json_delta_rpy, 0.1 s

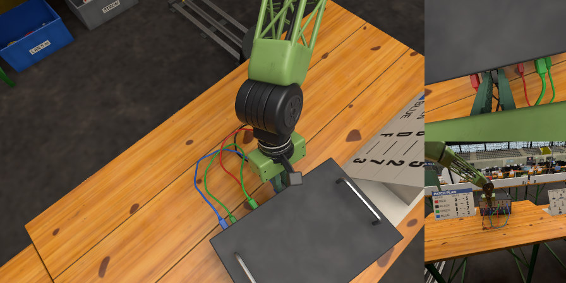R 1159 165 118, 26 34 -90, 80 -61 0, 13. Base. Camera 1358 94 726, -38 -18 -91, -35 94 -4

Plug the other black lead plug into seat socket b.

{"arm": {"position": {"x": 0.6, "y": 0.2, "z": -0.1}, "rotation": {"roll": 0.0, "pitch": -0.1, "yaw": 0.1}, "grip": 0.26}}
